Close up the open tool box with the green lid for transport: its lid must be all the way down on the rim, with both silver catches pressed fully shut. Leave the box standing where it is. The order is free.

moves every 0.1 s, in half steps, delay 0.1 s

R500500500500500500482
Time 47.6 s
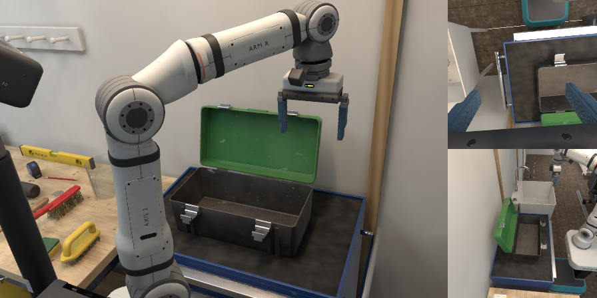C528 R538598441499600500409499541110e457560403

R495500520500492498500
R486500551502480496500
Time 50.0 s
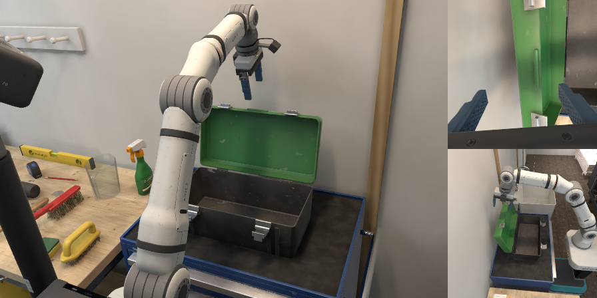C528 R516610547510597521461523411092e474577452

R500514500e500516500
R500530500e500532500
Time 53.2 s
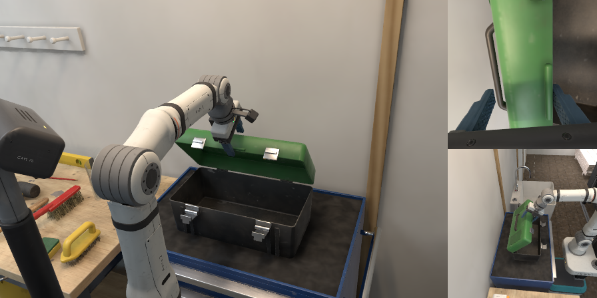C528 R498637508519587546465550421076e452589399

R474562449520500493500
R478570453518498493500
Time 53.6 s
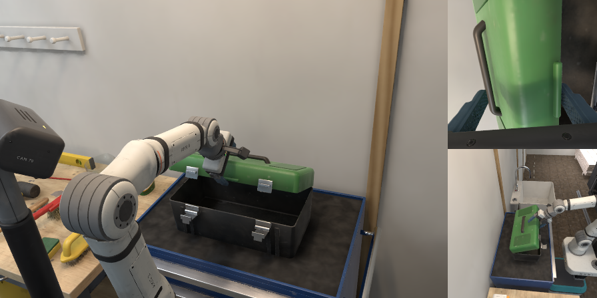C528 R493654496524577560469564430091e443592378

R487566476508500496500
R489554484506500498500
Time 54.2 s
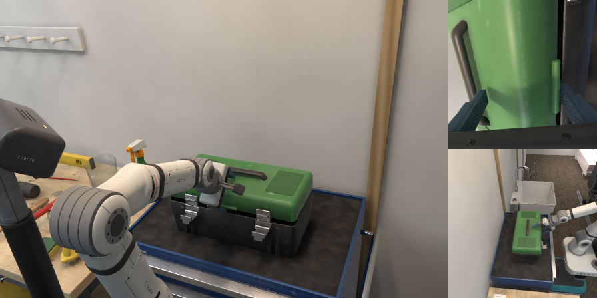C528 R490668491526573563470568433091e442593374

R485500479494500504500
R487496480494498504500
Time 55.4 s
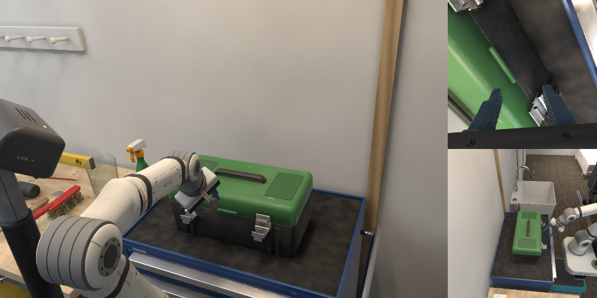C528 R477666476515586548427543446044e441598362

R500502502500500500460
R500500500500500500466
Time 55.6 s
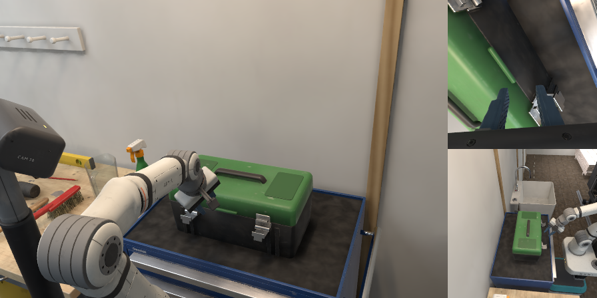C528 R477667476515586548427542446030e441598362

hold
R500500500
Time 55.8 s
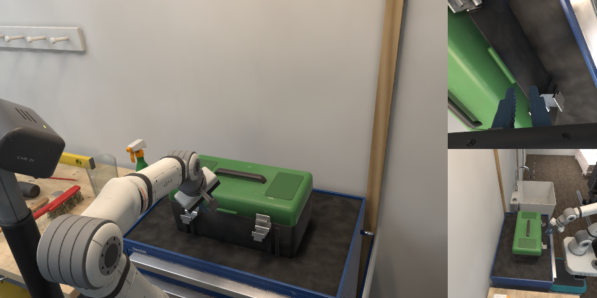C528 R477667476515586548427542446012e441598362

hold
R500502500500502502500
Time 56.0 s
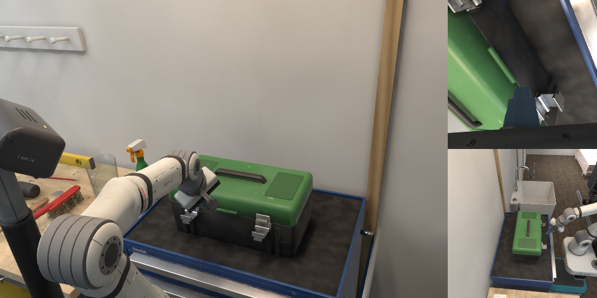C528 R477667476515586548427542446000e441598362

R482524497495526520500
R460552493490558542500
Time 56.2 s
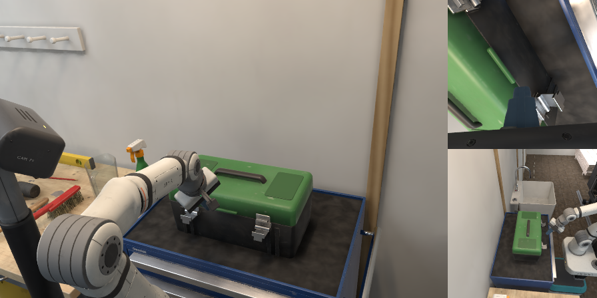C528 R475669476513588546421537452000e442597363

R448566500488578552500
R444568508490584550500
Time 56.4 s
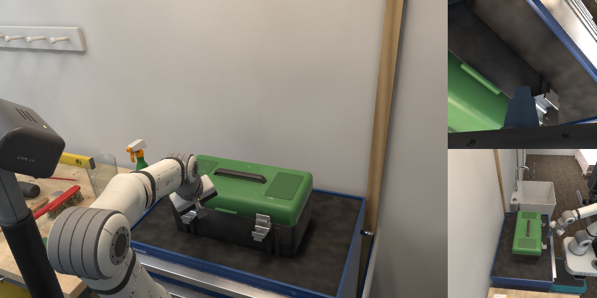C528 R469676476508592539405518476000e446595367

R445568516494582542500
R449568520497574536500
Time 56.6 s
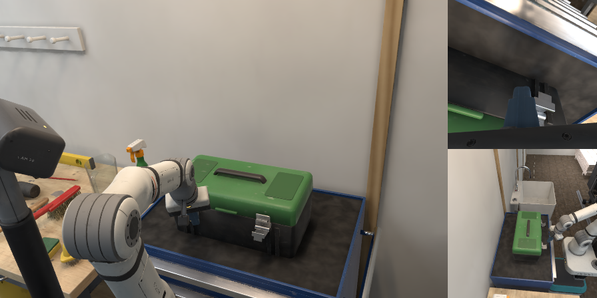C528 R464681477505594535400506499000e448594370

R459560524503556528500
R469550525509536520500
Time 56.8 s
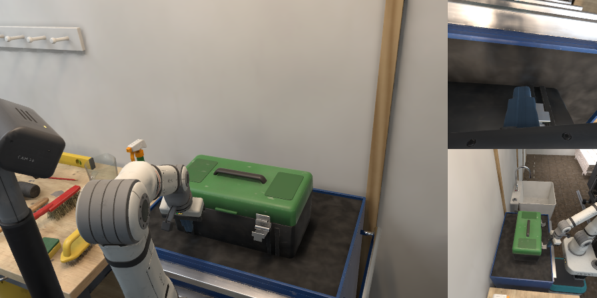C528 R458690480502594534404492528000e452591379

R483522521508518510500
R496492512
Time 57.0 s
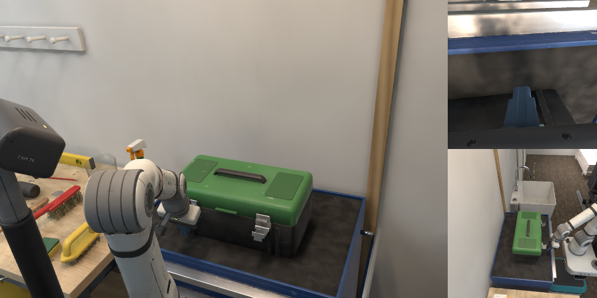C528 R456693482501593536407487535000e452591383

R502472506
R502464500
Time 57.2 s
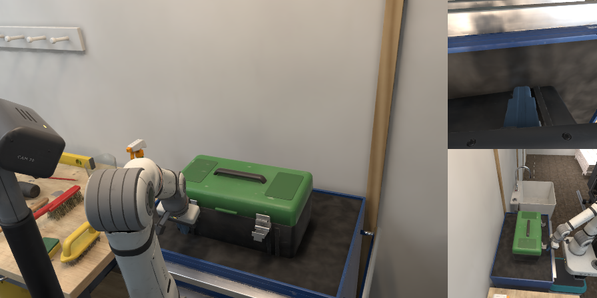C528 R456691483501593537407487536000e452591381

R502458502
R504456508
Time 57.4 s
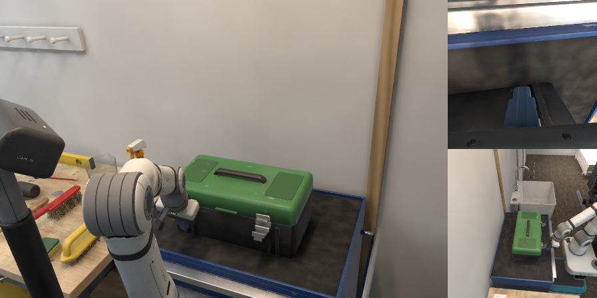C528 R456687483501593537407487536000e452591380

R506460512
R507468514
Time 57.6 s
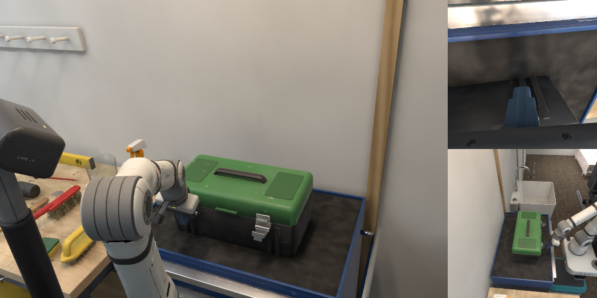C528 R456683484501593537407487535000e452592378

R507476514
R507482514
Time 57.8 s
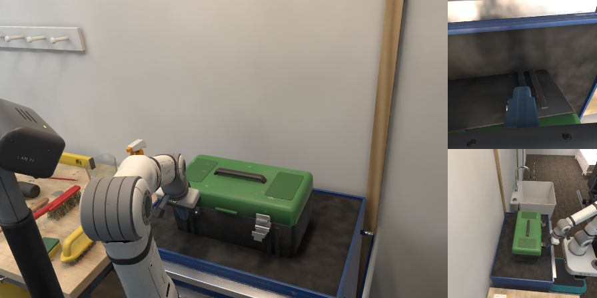C528 R457679486501593537407487535000e452592378

R506490510
R504496502500500498500
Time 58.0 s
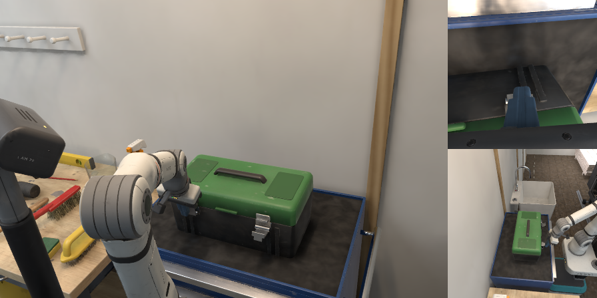C528 R458678487501593537407487535000e452591379

R509500484498502498500
R521504463498502496500
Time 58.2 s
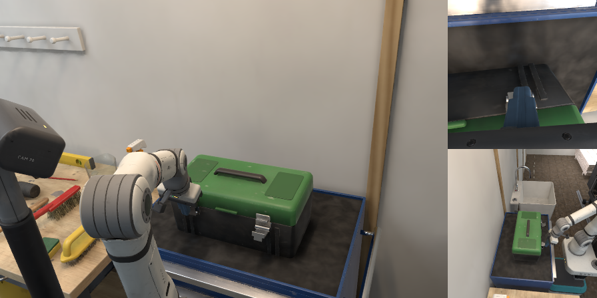C528 R458678486502593537407488536000e452591379

R546512448496502494500
R572522439492504492500
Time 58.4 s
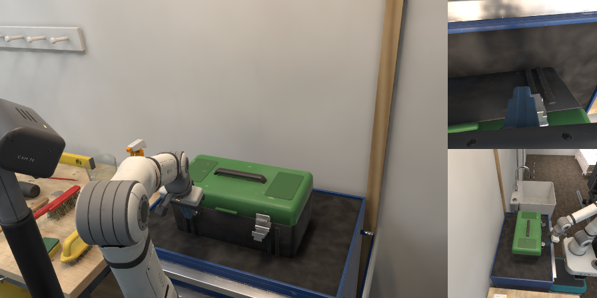C528 R463679480504594535407490537000e449593374

R590532439490506490500
R600538442490506488500
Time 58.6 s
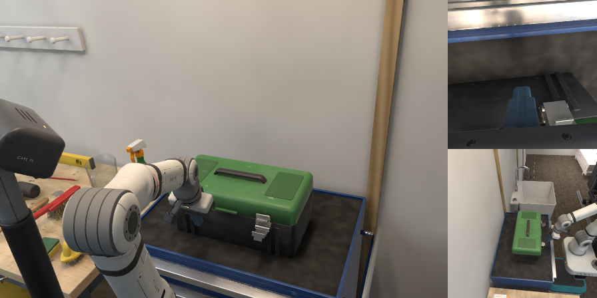C528 R472682473507595532408494539000e445593372

R602540444492504488500
R600540448492504488500
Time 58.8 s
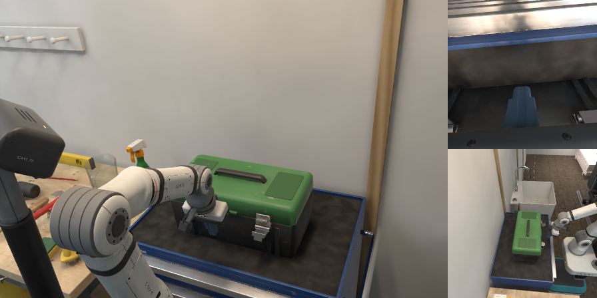C528 R481685469510595529408498540000e443593373

R596538454493504486500
R595534465497506484500
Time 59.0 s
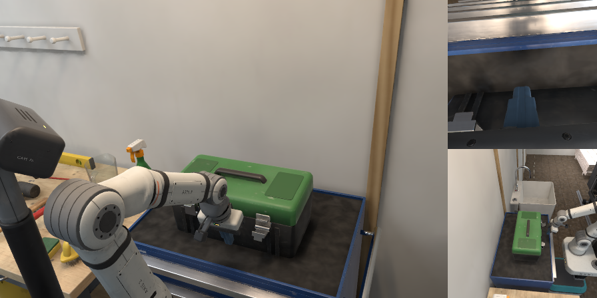C528 R494691463516595527409503541000e438592380

R581522477499504486500
R562510486498502490500
